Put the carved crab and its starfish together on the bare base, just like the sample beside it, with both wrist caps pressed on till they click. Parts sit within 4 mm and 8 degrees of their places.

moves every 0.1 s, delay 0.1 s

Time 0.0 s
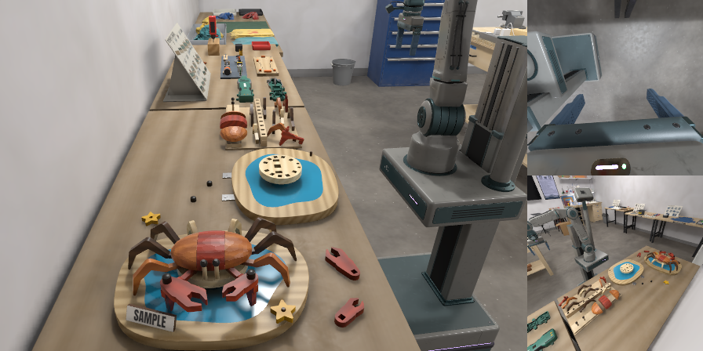C530 R638583638500600500486500599110e637515551

hold
B505500500
B516500500
B532500500
B546500500
B556500500
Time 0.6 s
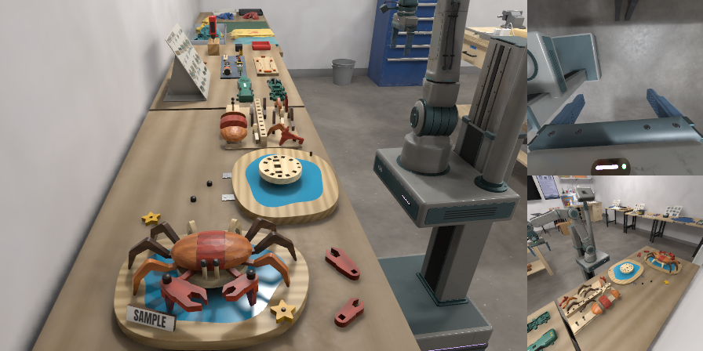C530 R629583637500600500487500599110e631515550

B559500499
B557500499
B549500499
B538500500
B522500500
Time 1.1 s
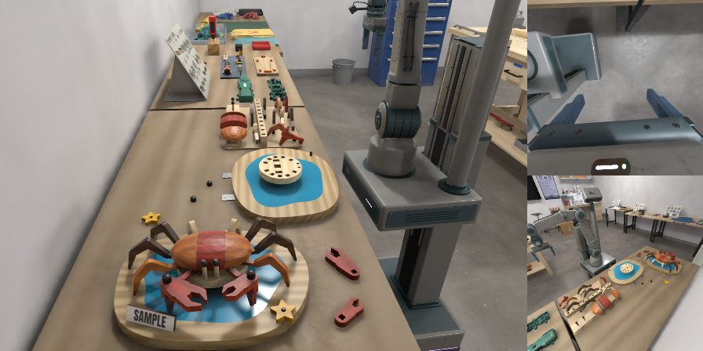C530 R601583633500600500487500599110e603515546

hold
hold
hold
hold
hold
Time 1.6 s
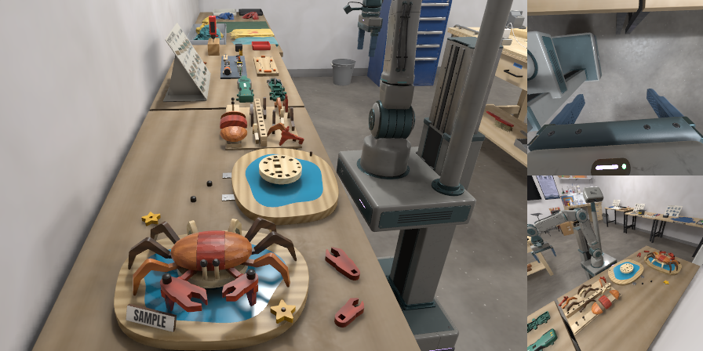C530 R598583633500600500487500599110e597515545

hold
hold
hold
R500502500
R500508500e500508500
R500516500e500517500
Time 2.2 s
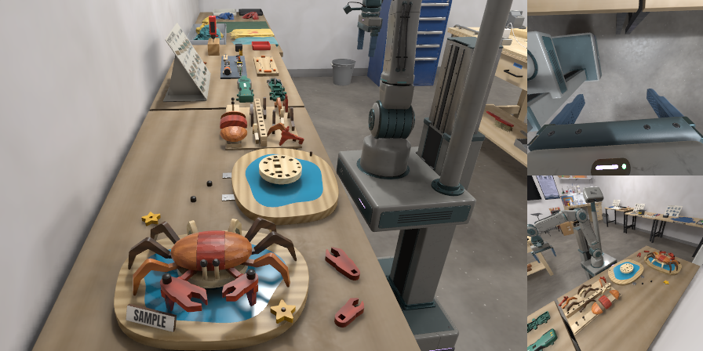C530 R598583633500600500487500599110e598515545

R500523500e500523500
R500526500e500523500
R500526500e500522500
R500521500e500521500
R500513500e500519499
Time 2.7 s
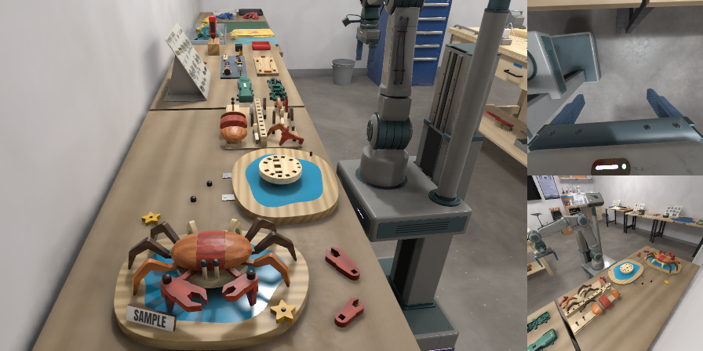C530 R598595633500600500487500599110e598525546

hold
hold
R500499500
hold
hold
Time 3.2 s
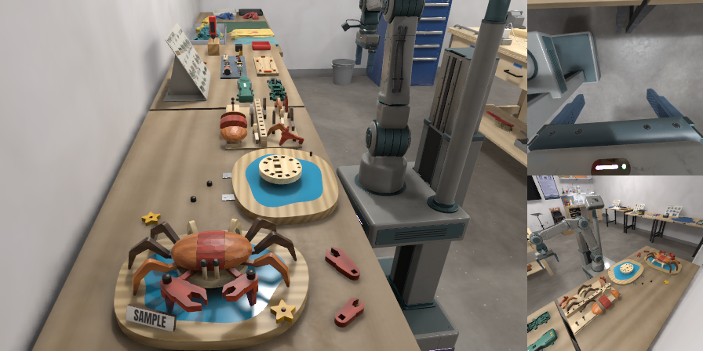C530 R598598633500600500487500599110e597530545

R492502499500500500496
R483503498500500500487
R472504497
R465506496500500500490
R458507495
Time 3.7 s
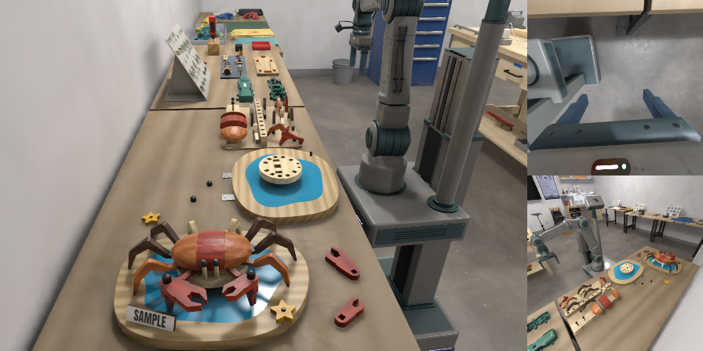C530 R590599632500600500487500599087e597530545

R454506494500500500490
R452507494
R452508494500500500489
R452508494
R452509494500500501497
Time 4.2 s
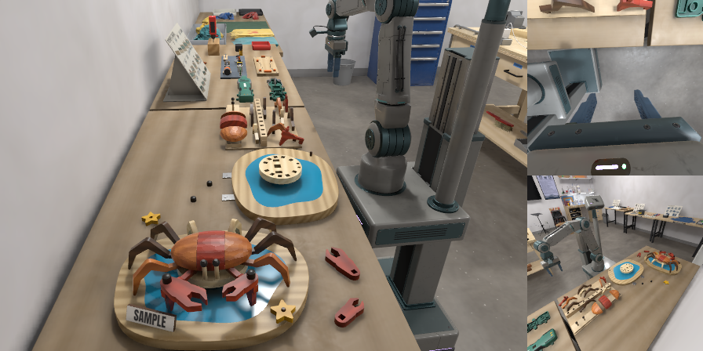C530 R566603629501600500487500599066e593530546

R452510494
R452510495500500501496
R452510494
R452511493500499500495
R452511492e487506517
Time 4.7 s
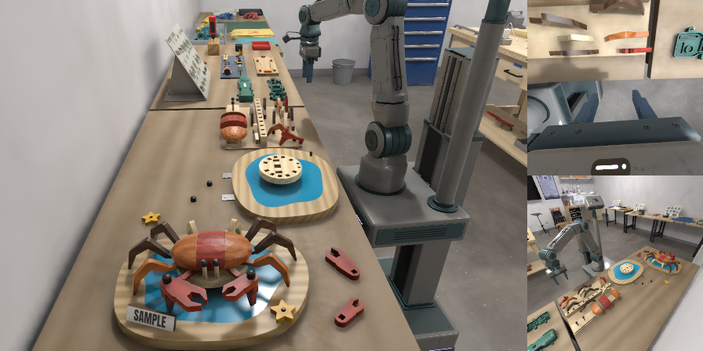C530 R541608626500600499487501599054e587532552

R453510493500500500497
R457510494
R462509494
R470507495
R479505497
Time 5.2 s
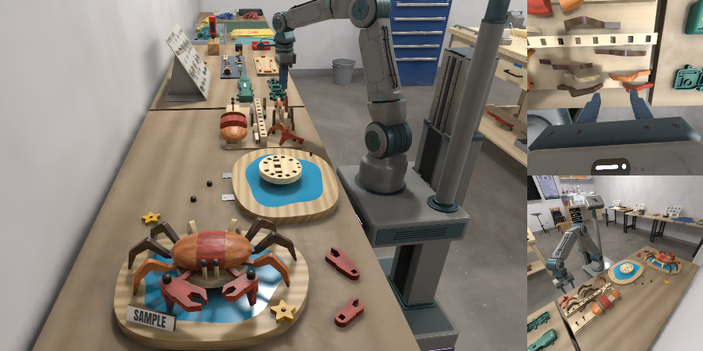C530 R519613623501600499487501599051e579536560

R488503498
R496501499500500501503
hold
R501499500500500500496
hold
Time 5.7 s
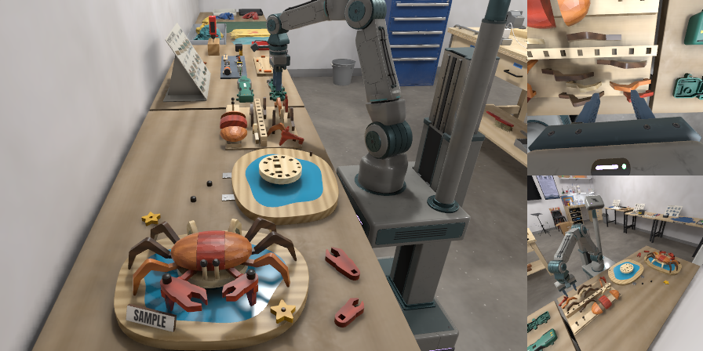C530 R514614622500600499487501599054e576537562

R500500500
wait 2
R494500497
R486500493
R477500488
R471500485
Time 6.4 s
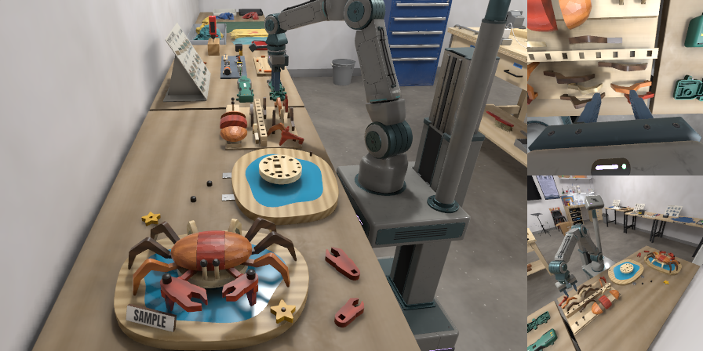C530 R512614621500600499487501599050e575537562

R465500483
R462499482
R464500482
R467500484
R474501488
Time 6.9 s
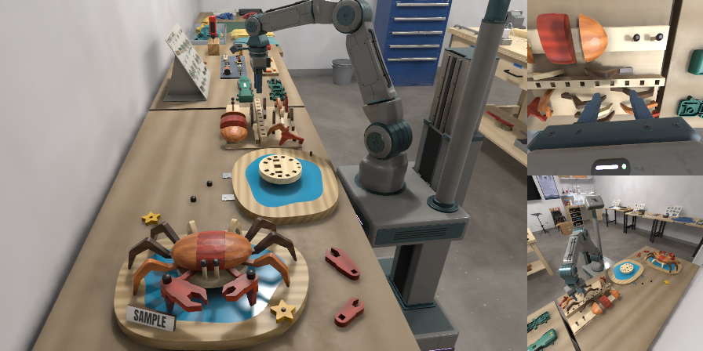C530 R494614612500600499487501599050e566541564

R482501491
R491500495
hold
R500500500
hold
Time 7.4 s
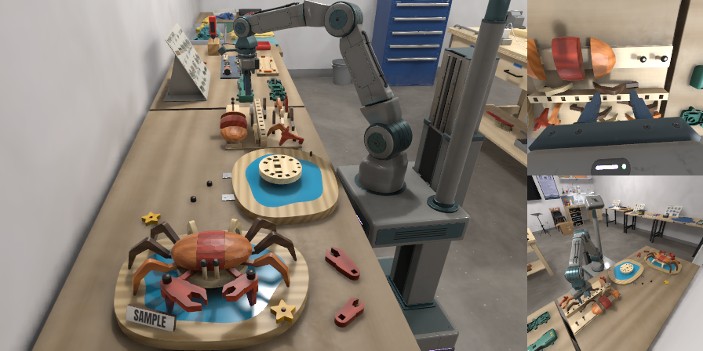C530 R486614608500600499487501599050e561543564

R501500499
R505499495
R510499489
R517499481
R523500474
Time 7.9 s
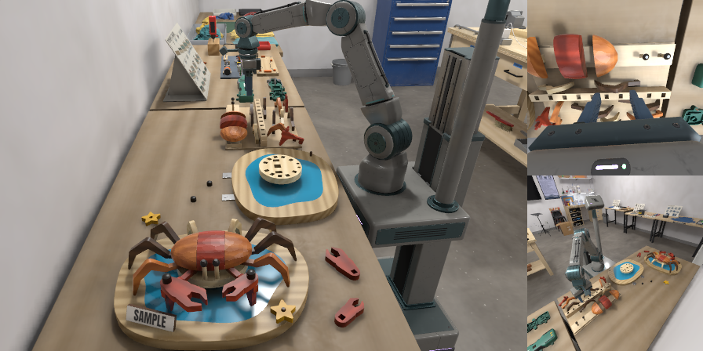C530 R488614606500600499487501599050e563541563

R528500470
R530499467
R530499466
R530499466
R529499468
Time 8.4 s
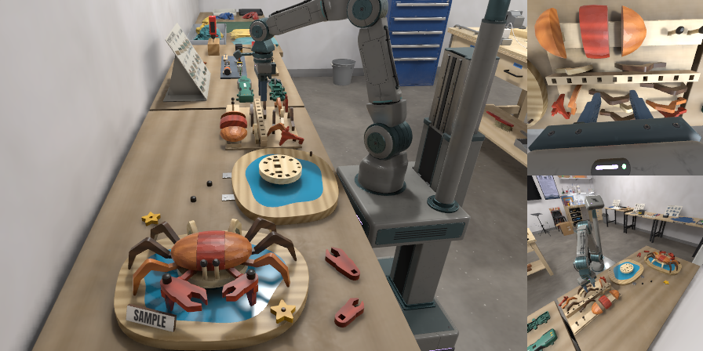C530 R502614591500600500487500599050e576533549

R526499472
R520500478
R514500484
R507500492
R503500497
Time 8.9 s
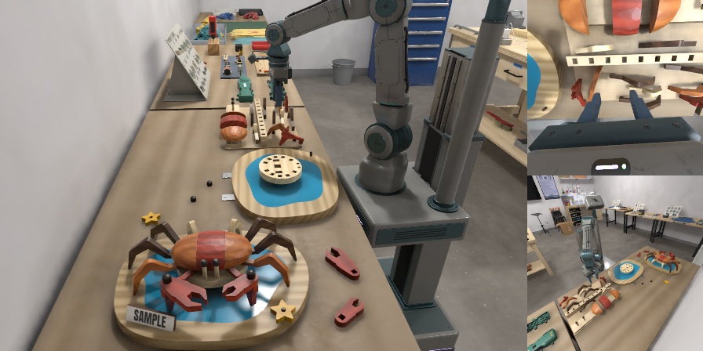C530 R514614577500600500487500599050e586529535

R500500500
hold
R500500499
R500500493
R500500485
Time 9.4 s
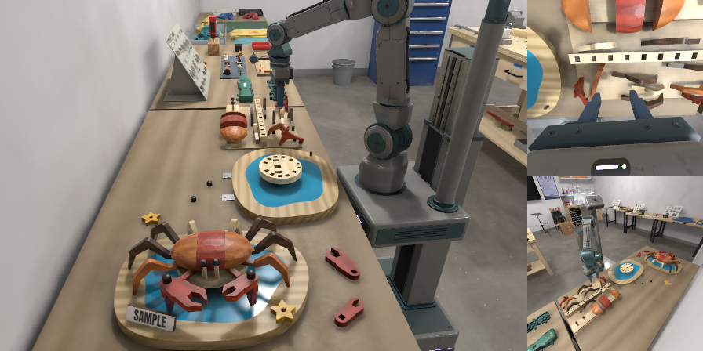C530 R514614577500600499487501599050e587529535

R500500475
R499500467
R499500461
R499500457
R500500456
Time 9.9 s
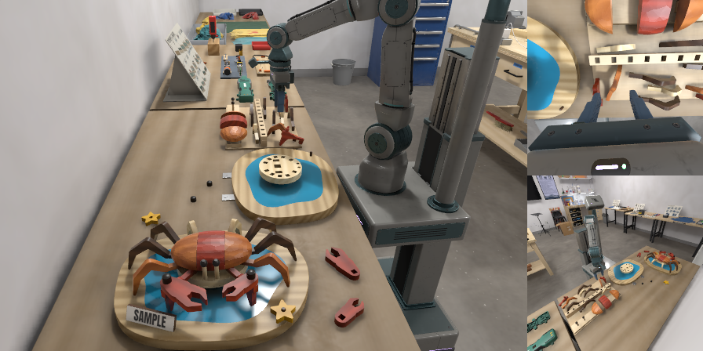C530 R514614565500600500487500599050e590528529

R499500455
R499501455
R500502455
R500503455e506501488
R500504455
